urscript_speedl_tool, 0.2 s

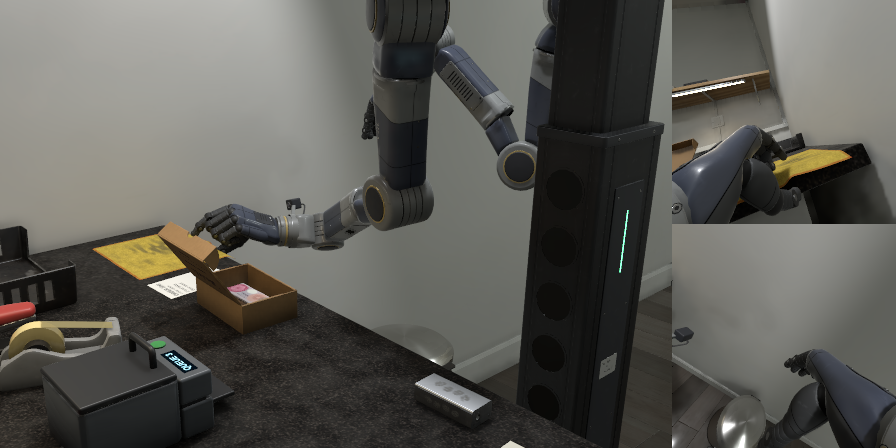R 106 327 1581, 0 100 0, -64 0 77, 96, tips 15 -12 123, 21 106 124, 4 106 125, -13 107 122, -28 104 102. L -250 483 1358, -86 50 -7, 44 82 37, 27, tips 15 -16 125, 15 -74 126, 6 -43 75, -10 -40 66, -22 -39 60. Camera 485, 0 31 95, 100 0 0

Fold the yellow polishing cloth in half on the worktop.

speedl(in_tool([0.000, 0.000, 0.000, 0.00, 0.00, 0.00]), a=5) # right
rq_move(0) # right
set_thumb([0.000, 0.000, 0.000]) # right
set_index([0.000, 0.000, 0.000]) # right
set_middle([0.000, 0.000, 0.000]) # right
set_ring([0.000, 0.000, 0.000]) # right
set_little([0.000, 0.000, 0.000]) # right
speedl(in_tool([0.002, -0.027, -0.007, 0.00, 0.00, 0.00]), a=5) # left
rq_move(197) # left
set_thumb([0.000, 0.004, 0.000]) # left
set_index([0.000, 0.012, 0.000]) # left
set_middle([0.000, 0.000, 0.000]) # left
set_ring([0.000, 0.000, 0.000]) # left
set_little([0.000, 0.000, 0.000]) # left
